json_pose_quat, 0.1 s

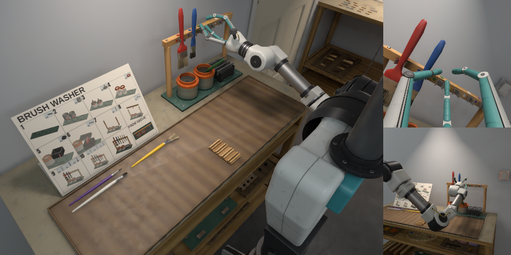R 718 -447 313, 99 -1 11, -2 -100 3, 30, tips 0 -22 200, 19 11 199, -18 11 200. Base. Camera -30 386 851, 49 -50 -72, -70 -71 2
{"arm": {"position": [0.718, -0.447, 0.313], "rotation": [0.016, 0.666, 0.005, 0.746], "gripper": 0.030, "thumb": [0.000, -0.022, 0.200], "index": [0.019, 0.011, 0.199], "middle": [-0.018, 0.011, 0.200]}, "base": [0.000, 0.000, 0.000]}

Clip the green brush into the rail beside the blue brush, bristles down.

{"arm": {"position": [0.701, -0.446, 0.312], "rotation": [0.020, 0.674, 0.015, 0.739], "gripper": 0.029, "index": [0.018, 0.010, 0.200], "middle": [-0.018, 0.010, 0.200]}}
